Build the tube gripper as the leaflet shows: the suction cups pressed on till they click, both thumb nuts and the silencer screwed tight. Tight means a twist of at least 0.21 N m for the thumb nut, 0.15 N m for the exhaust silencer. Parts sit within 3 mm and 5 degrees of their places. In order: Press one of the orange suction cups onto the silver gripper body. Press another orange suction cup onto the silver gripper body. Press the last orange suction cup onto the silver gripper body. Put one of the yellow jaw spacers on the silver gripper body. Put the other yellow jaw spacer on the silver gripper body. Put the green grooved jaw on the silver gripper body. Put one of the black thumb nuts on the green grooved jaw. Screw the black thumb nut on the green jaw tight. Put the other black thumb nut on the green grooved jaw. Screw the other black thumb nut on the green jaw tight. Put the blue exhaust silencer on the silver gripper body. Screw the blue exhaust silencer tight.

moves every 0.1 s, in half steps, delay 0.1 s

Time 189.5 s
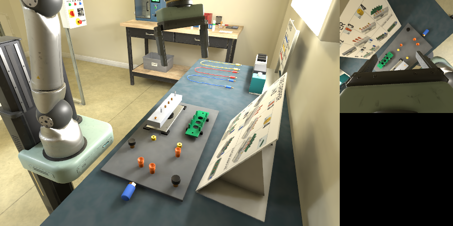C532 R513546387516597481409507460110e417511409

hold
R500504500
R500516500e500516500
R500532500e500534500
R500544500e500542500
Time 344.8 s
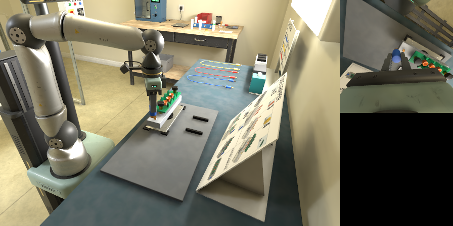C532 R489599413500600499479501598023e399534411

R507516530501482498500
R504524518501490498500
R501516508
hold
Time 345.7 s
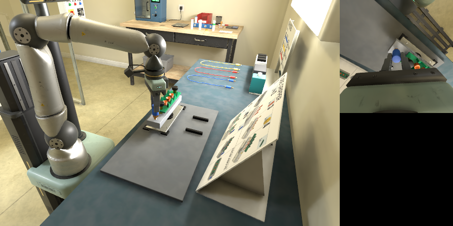C532 R491604418500600500467500594023e401534412

R500508500
R500508500
R500508500
R500504500500500500500
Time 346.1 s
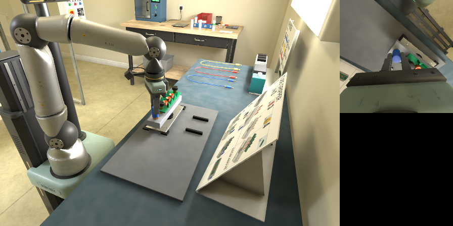C532 R491605418500600500467500594023e401534412

hold
hold
R500504500500544500500
R500504500500588500500
R500504500500602500500
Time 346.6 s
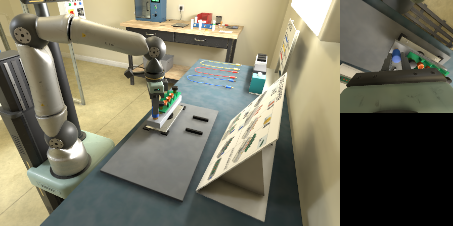C532 R491605418500600500480500598023e401534412

R500504500500602500500
R500504500500604500500
R500504500500604500500
R500504500500602500500
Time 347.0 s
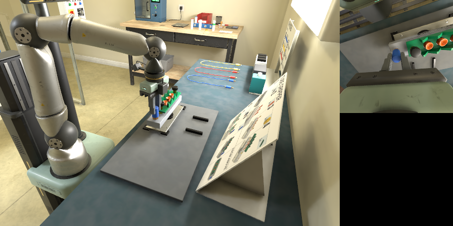C532 R491605418500600500556500583023e401534412

R502504501500604500500
R502504501500604500500
R502504501501604498500
R502504501501604498500
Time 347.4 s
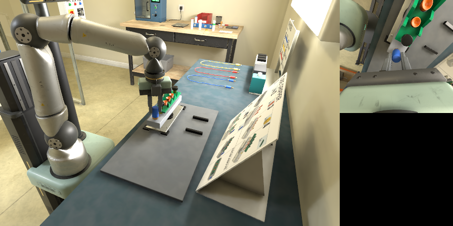C532 R491606418500600500600500509023e401534413

R502504501500604500500
R502504501500602500500
R502504501501602498500
R502504501501604498500
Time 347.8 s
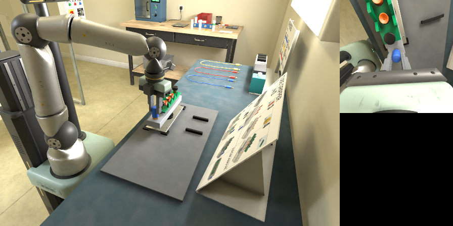C532 R491606418500600500577500436023e401534413

R502504501500598500500
R502504501500560500500
hold
R502504501500504500500
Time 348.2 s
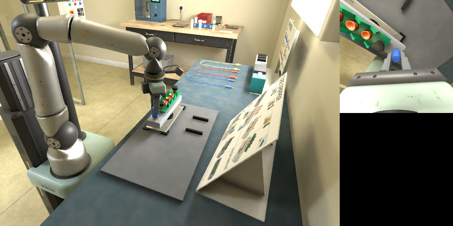C532 R491606418500600500531500405023e401534413

hold
hold
R502504501500500500511
hold
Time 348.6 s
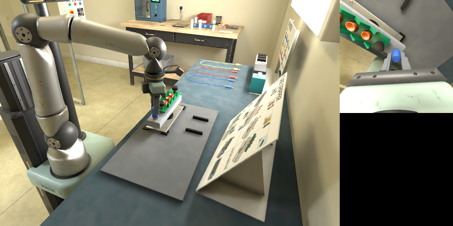C532 R491606418500600500530500405023e401534413

hold
hold
R500500500501492498500
R500500500501454498500
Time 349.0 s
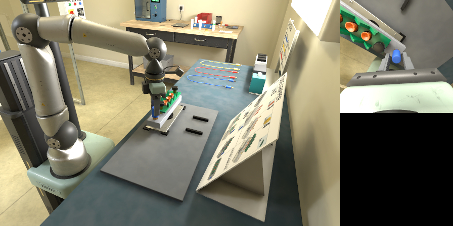C532 R491606419500600500531500405034e402534413

R498498499500414500500
R500498500500396500500
R500500500500392500500
R501500498498392499500
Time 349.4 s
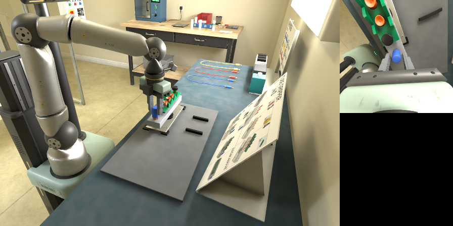C532 R491606418500600501582500443034e401534413

R501500498498394499500
R500500500500394500500
R500500500499392502500
R500500500500392500500
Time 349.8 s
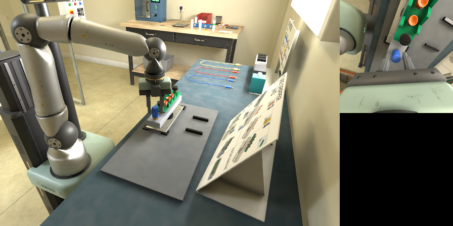C532 R491606418500600500598500522034e401534413

R500500500500392500500
R498500499500392500500
R500500500500394500500
R500500500500394500500
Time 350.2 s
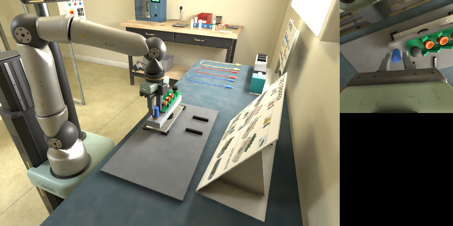C532 R491606418500600500549500587034e401534412

R500500500499392502500
R500500500499392502500
R500500500500394500500
R500500500500394500500
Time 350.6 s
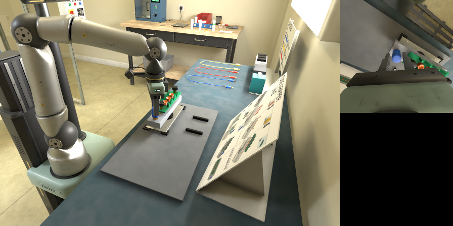C532 R491606418500600500469500595034e402534412

R500500500500392500500
R500500500500392500500
R500500500500392500500
R500500500500394500500
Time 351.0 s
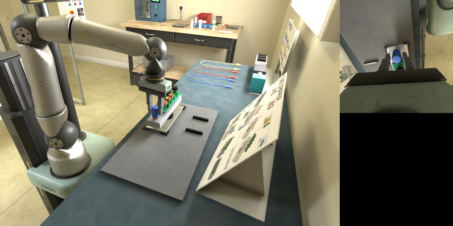C532 R491606418500600500409500541034e402534412

R500500500500394500500
R500500500500392500500
R500500500500392500500
R500500500501394498500
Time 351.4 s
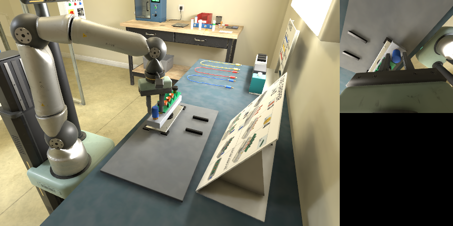C532 R491606418500600500408500461034e402534412

R500500500501394498500
R500500500500392500500
R500500500500400500500
R500500500500440500500
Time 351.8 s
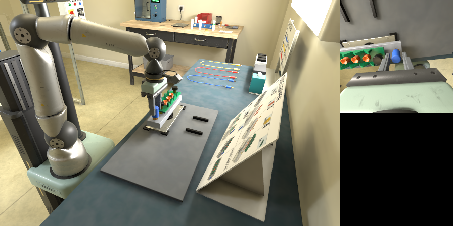C532 R491606418500600500457500410034e401534412

R500500500500480500500
hold
R500500500500500500477
hold
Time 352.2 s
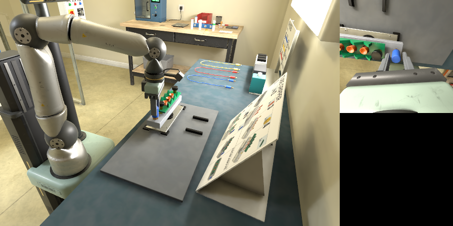C532 R491606418500600500483500401034e401534411

hold
R500500500
R500500500500508500500
R500500500500546500500
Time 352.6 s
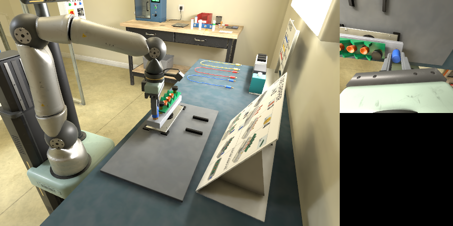C532 R491606418500600500483500402023e401534411

R500500500500588500500
R500500500500604500500
R500500500500606500500
R500500500500608500500
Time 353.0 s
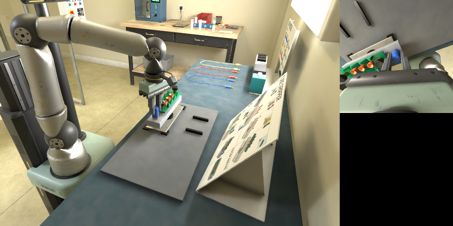C532 R491606418500600500426500432023e401534412

R500500500500608500500
R500500500500608500500
R502500501500608500500
R502500501500606500500
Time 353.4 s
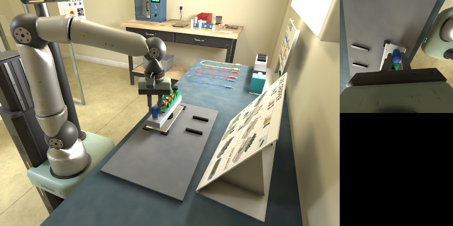C532 R491606418500600500400500510023e401534412

R502500501500606500500
R502500501500608500500
R502500501500608500500e500500493
R502500501500608500500
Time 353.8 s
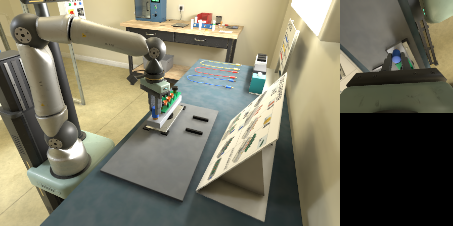C532 R491606418500600500440500580023e401534412

R502500501500608500500
R503500500500608500500
R503500500500606500500
R503500500500606500500
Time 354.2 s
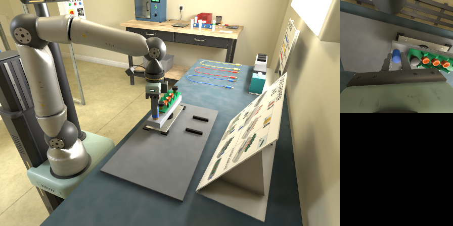C532 R491606418500600500519500598023e401534412

R503500500500608500500
R503500500500608500500
R501500498500608500500
R501500498500608500500
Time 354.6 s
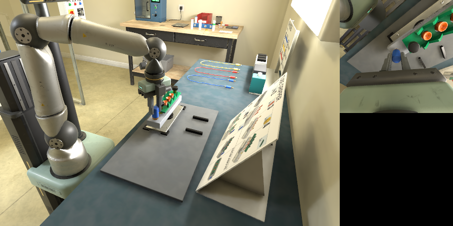C532 R491606418500600500585500553023e402534412

R501500498500608500500
R501500498500608500500
R501500498500608500500
R500500500500608500500
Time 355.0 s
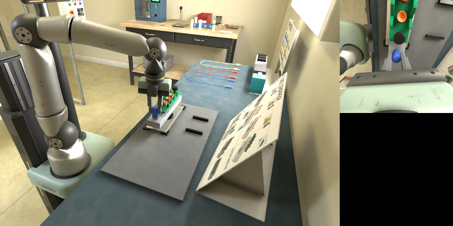C532 R491606418500600500596500472023e402534412

R500500500500608500500
R500500500500606500500
R500500500500600500500
R500500500500562500500
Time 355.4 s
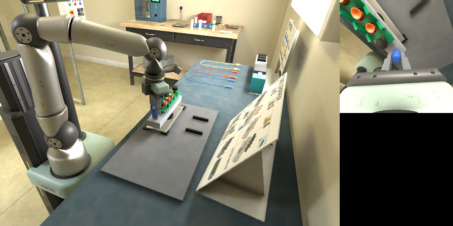C532 R491606418500600500553500415023e401534413

hold
R500500500500502500500
hold
R500500500500500500511
hold
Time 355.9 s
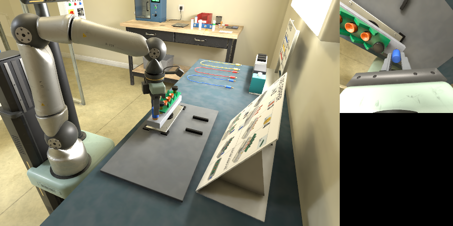C532 R491606418500600500528500404023e401534413

hold
hold
R500500500500492500500
R500500500500454500500
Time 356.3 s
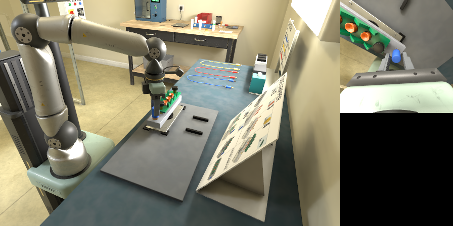C532 R491606418500600500528500404034e401534413

R500500500500414500500
R500500500500396500500
R500500500500392500500
R500500500500392500500
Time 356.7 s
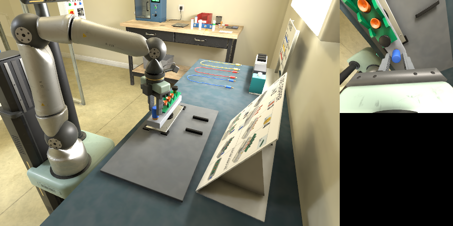C532 R491606418500600500575500434034e401534413

R500500500500394500500
R500500500500394500500
R500500500500392500500
R500500500500392500500
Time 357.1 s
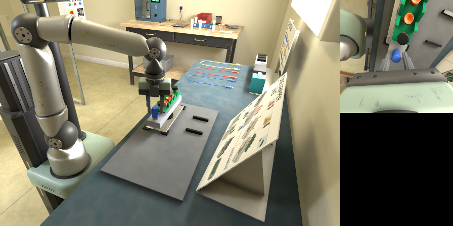C532 R491606418500600500599500510034e401534412

R500500500500392500500
R500500500500392500500
R500500500500392500500
R500500500500392500500
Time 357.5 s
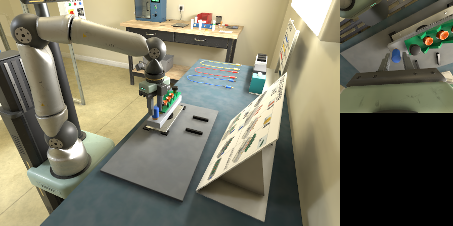C532 R491606418500600500559500581034e401534412

R500500500500394500500
R500500500500394500500
R500500500500392500500
R500500500500392500500
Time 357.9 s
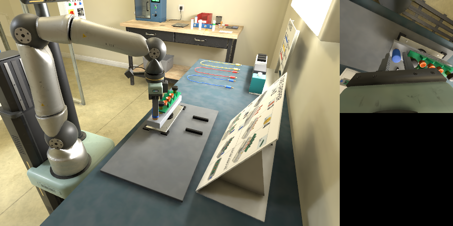C532 R491606418500600500480500598034e401534412

R500500500498394499500
R500500500498392499500
R500500500500392500500
R500500500500394500500
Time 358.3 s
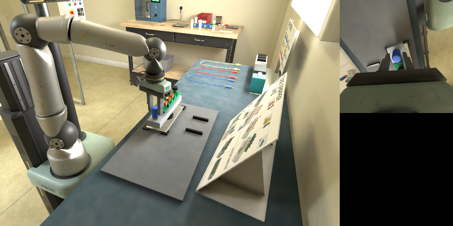C532 R491606418500600500414500551034e401534412

R500500500500394500500
R500500500500392500500
R500500500498392499500
R500500500498392499500
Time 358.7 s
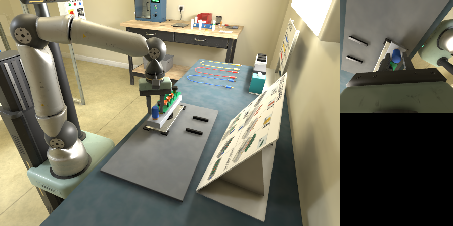C532 R491606418500600500404500471034e402534411

R500500500500392500500
R500500500500394500500
R500500500500400500500
R500500500500438500500
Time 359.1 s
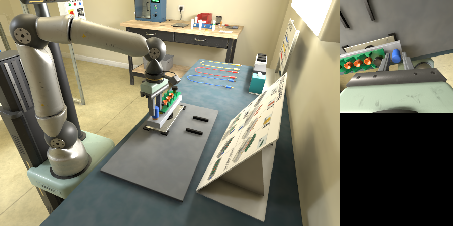C532 R491606418500600500457500410034e401534411

R500500500500480500500
hold
R500500500500500500477
hold
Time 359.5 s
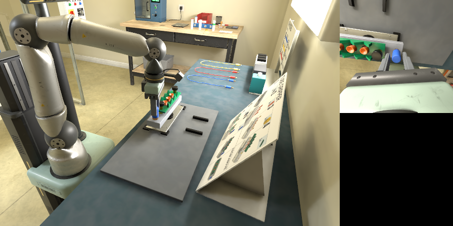C532 R491606418500600500484500401034e401534411

hold
hold
R500500500500508500500
R500500500500546500500
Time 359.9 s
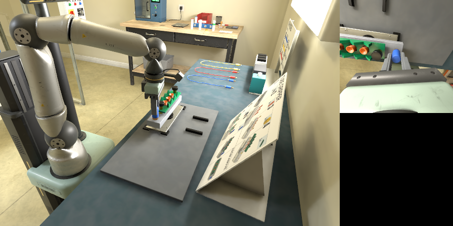C532 R491606418500600500483500402023e401534411

R500500500500588500500
R500500500500604500500
R500500500500606500500
R500500500500608500500
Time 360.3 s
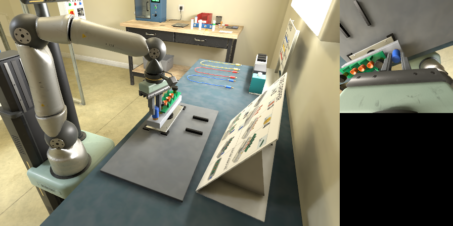C532 R491606418500600500426500432023e401534411

R500500500500608500500
R500500500500608500500
R502500501500608500500
R502500501500608500500
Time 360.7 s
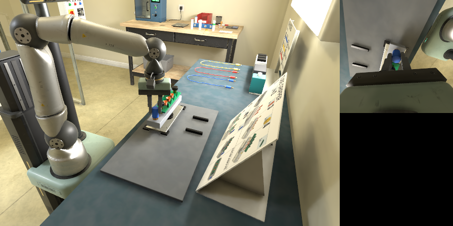C532 R491606418500600500400500509023e401534412

R502500501500608500500
R502500501500608500500
R502500501500606500500
R502500501501606498500
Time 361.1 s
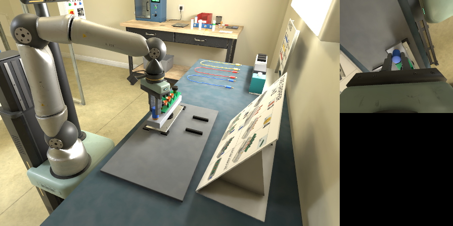C532 R491606418500600500440500580023e401534412

R503500500501608498500
R503500500500608500500
R503500500500608500500
R503500500501608498500
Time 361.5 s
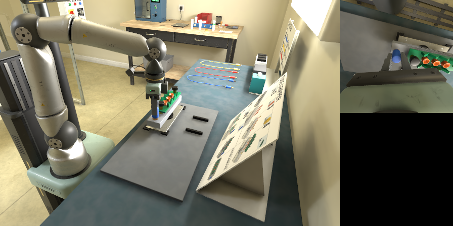C532 R491606418500600500519500598023e402534412

R503500500501608498500
R503500500500608500500
R501500498500608500500
R501500498500608500500
